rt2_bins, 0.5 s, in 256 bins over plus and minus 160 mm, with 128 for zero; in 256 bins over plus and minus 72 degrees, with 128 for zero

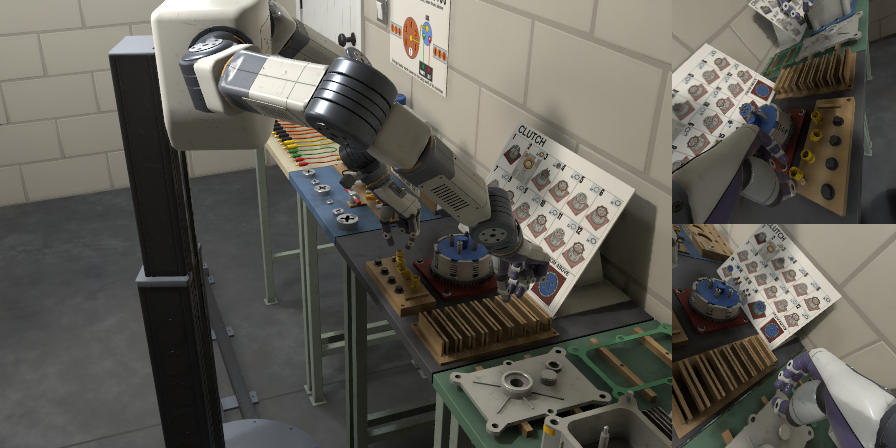R 567 -297 1021, 1 0 -100, 71 70 1, 10, tips 15 34 124, 23 59 125, 6 59 126, -10 40 66, -21 39 59. L 393 47 933, 0 0 -100, -90 43 0, 13, tips 15 -27 125, 15 -67 125, 6 -44 74, -10 -40 66, -21 -39 60. Base. Camera 291 -1412 1746, -2 89 -46, 100 1 -2

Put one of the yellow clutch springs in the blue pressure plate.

0 128 128 128 128 128 128 228 128 128 128 128 128 128 128 128 128 128 128 128 128 128 128 128 127 108 128 128 129 246 128 122 128 129 132 128 128 128 128 128 128 128 128 128 128 128 128 128
